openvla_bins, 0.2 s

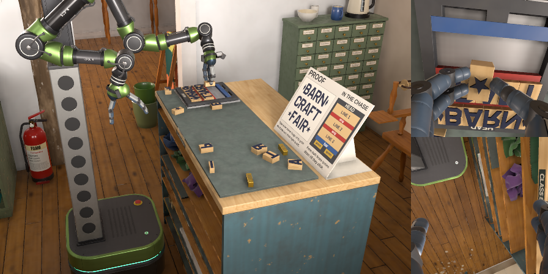R -316 -89 1850, 27 83 49, 95 -32 2, 126, tips 0 -75 146, 12 74 147, -12 74 147. L 21 -281 2230, 1 88 47, 31 44 -84, 24, tips 0 21 145, 12 -19 147, -12 -20 146. Base. Camera 876, -1 -89 -47

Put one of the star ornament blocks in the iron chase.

128 127 129 128 128 128 255 128 128 128 128 128 128 128 128 128 128 128 128 128 128 128 18 128 128 128 128 128 128 128 128 128 124 159 128
